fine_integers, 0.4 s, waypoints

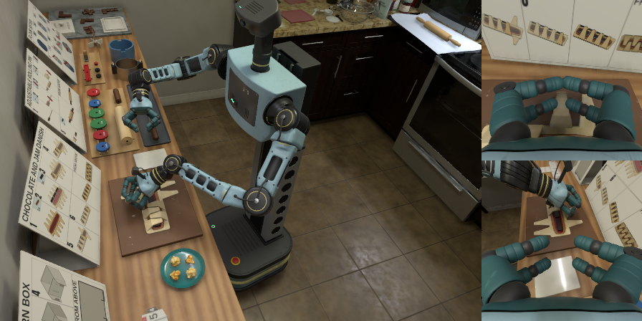R 459 -129 166, 31 81 -50, 93 -36 0, 29, tips 19 -23 109, 19 23 109, -19 23 109, -19 -23 109. L 608 65 65, 83 -15 -54, -18 -98 0, 0, tips 19 7 106, 19 -5 105, -19 -13 108, -19 13 108. Base. Camera 759 940 1076, -42 -59 -69, -86 51 8
45914,-12874,16568,-19129,-13127,-10974,2903,1857,-2261,10914,1857,2263,10901,-1857,2253,10934,-1857,-2313,10932,60778,6497,6535,26689,-2428,14678,0,1857,729,10603,1857,-509,10457,-1857,-1334,10837,-1857,1328,10810,0,0,0

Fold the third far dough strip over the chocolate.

45934,-12864,16565,-19136,-13130,-10975,2909,1857,-2218,10912,1857,2273,10894,-1857,2325,10872,-1857,-2372,10872,56980,7139,8225,24967,-2260,17161,0,1857,790,10577,1857,-654,10522,-1857,-787,10491,-1857,781,10460,-11,3,1
